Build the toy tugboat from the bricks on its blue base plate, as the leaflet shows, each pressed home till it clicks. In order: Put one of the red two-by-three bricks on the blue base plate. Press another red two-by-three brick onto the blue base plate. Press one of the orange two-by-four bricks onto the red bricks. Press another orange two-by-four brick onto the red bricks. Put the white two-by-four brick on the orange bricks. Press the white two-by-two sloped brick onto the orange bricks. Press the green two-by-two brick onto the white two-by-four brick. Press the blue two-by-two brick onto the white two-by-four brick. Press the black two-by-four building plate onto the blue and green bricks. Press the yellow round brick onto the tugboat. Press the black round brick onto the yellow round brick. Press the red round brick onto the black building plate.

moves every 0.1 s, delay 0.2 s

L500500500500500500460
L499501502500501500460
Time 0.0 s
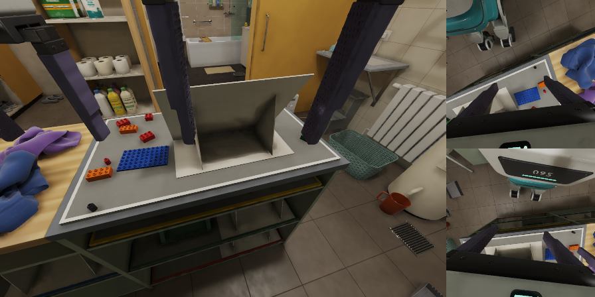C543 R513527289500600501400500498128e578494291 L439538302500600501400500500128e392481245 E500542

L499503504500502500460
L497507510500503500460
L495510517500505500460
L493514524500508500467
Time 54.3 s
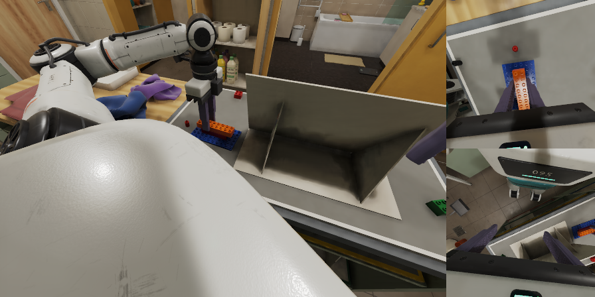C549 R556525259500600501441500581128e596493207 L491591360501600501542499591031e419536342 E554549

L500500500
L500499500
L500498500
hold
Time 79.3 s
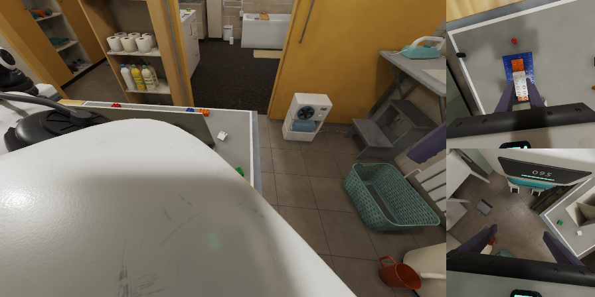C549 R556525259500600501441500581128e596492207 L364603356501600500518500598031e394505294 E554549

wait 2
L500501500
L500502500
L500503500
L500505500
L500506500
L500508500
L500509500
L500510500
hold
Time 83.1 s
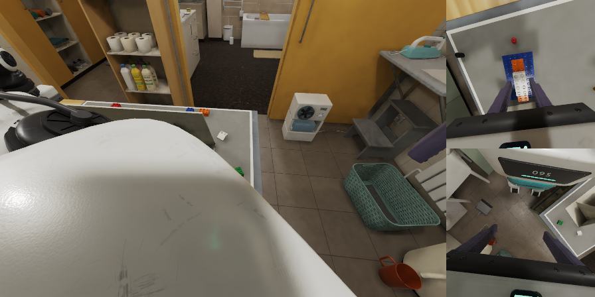C549 R556524259500600501441500581128e595492207 L364604356501600500519500598049e394505294 E554549

L502478505
L505479519
L509483532
L512491540e508505534
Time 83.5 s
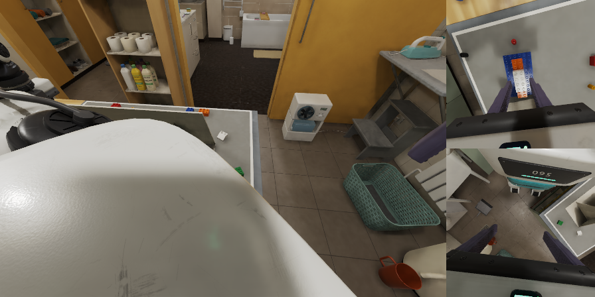C549 R556524259500600501441500581128e595492207 L364598357501600500519500598049e395502294 E554549

L511495542
L513497543
L515497541500499500500
L523498535500496500500
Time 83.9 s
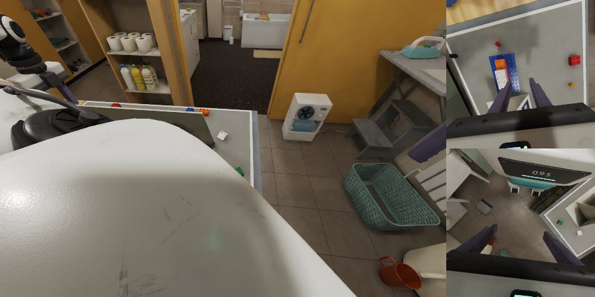C549 R556524259500600501441500581128e595492207 L369592376501600500519500598049e399506311 E554549

L531499528501493500500e512498518
L538500516501491500500
L543500505501490500500
L544500500501489500500
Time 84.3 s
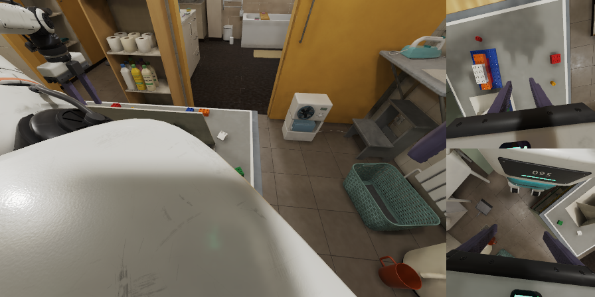C549 R556524259500600501441500581128e596492207 L381592390501600499511500599049e404507320 E554549

L544500498500488500500
L544500497500488499500
L545501497500488499500e509485501
L545501497500488500500
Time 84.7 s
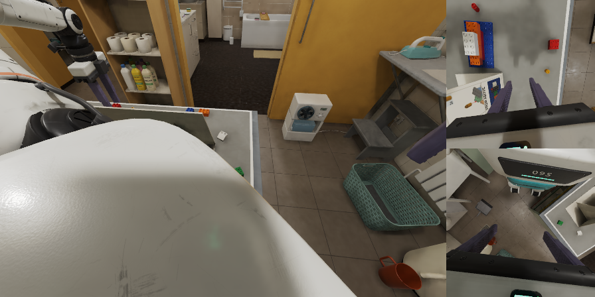C549 R556525259500600501441500581128e596492207 L400592390501600500494500600049e406500318 E554549

L545501497499488499500
L545500497500488499500
L545501497500488499500
L544501496500488499500
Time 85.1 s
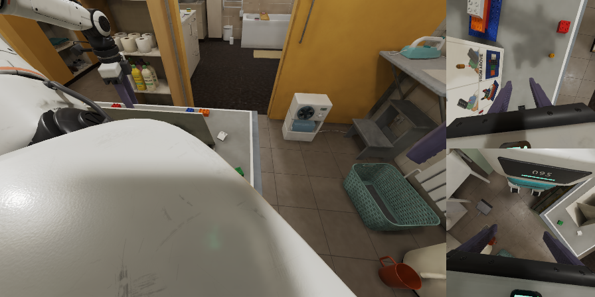C549 R556525259500600501441500581128e595492207 L419592388501600500476500597049e411495320 E554549

L545501496500489499500e514492510
L545501497500489500500
L544501497500488500500
L544501497500488499500
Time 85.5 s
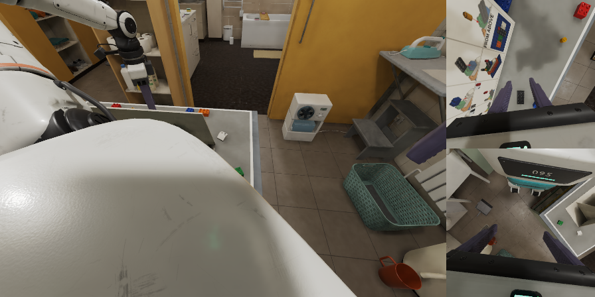C549 R556525259500600501441500581128e596492207 L439593387500600501459500591049e417491324 E554549

L544501497500488499500
L544501497500488499500e519498513
L544501497500488499500
L545500497500488499500
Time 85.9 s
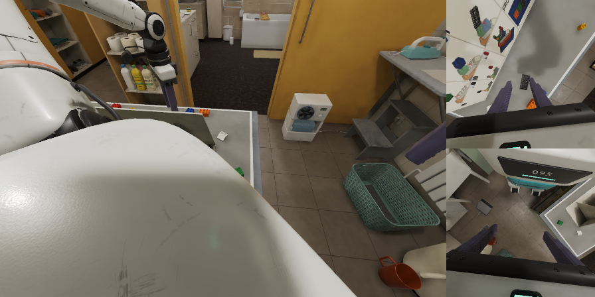C549 R556525259500600501441500581128e596492207 L456593386500600501445499584049e422491328 E554549

L545501497500489499500e524500515
L544502497500489499500
L544502496500489499500
L542505490500490499500e529496510
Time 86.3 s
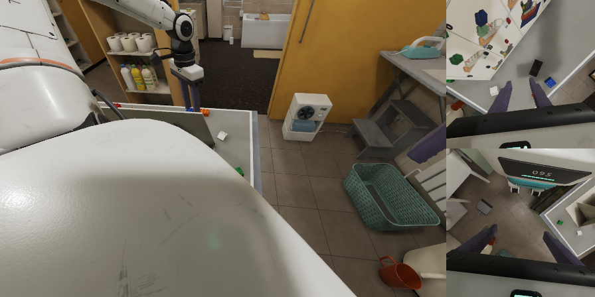C549 R556525259500600501441500581128e596492207 L476593384500600501431500573049e432490335 E554549

L539509484500493499500
L533515477500496499500
L526520474e521497504
L516523481
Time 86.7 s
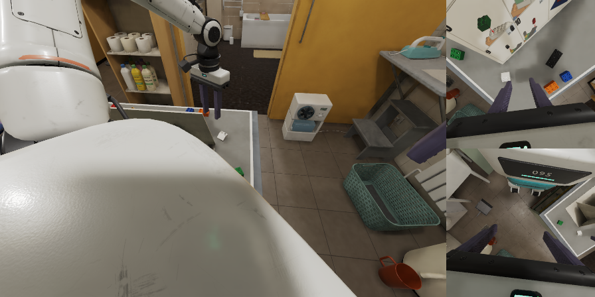C549 R556525259500600501441500581128e595492207 L494596380500600501422499562049e445489340 E554549

L508523490
L502518496
L500512499
L500505500
